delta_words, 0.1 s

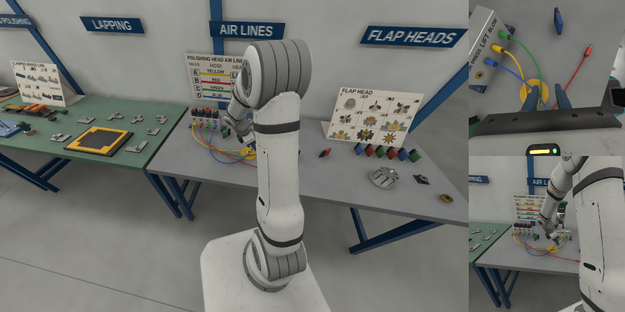R 102 555 570, 46 88 13, 27 1 -96, 32. Base. Head -15 48. Camera 665, 0 74 67, 100 0 0

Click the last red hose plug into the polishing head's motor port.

R right 46 up 1 near 33 cw 9 B500500500
